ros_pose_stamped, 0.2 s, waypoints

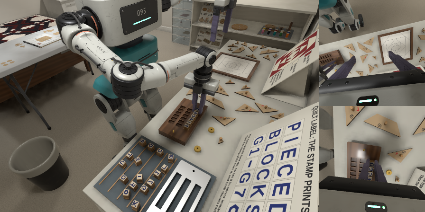R 436 7 824, 0 0 -100, 99 12 0, 18. L 339 340 1037, 0 0 -100, 0 100 0, 128. Base. Camera 691 -540 1387, -49 56 -67, 77 63 -4
right_pose: {position: {x: 0.4356, y: 0.0071, z: 0.8236}, orientation: {x: 0.663, y: 0.749, z: 0.000, w: 0.001}}
right_gripper: {position: 0.0182}
left_pose: {position: {x: 0.3393, y: 0.3401, z: 1.0370}, orientation: {x: -0.001, y: 1.000, z: 0.000, w: 0.000}}
left_gripper: {position: 0.1280}
base: {forward: 0.0000, left: 0.0000, turn_left: 0.000}

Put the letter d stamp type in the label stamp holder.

right_pose: {position: {x: 0.4347, y: 0.0074, z: 0.8232}, orientation: {x: 0.663, y: 0.749, z: -0.001, w: 0.001}}
right_gripper: {position: 0.0332}
base: {forward: -0.0001, left: 0.0000, turn_left: 0.000}
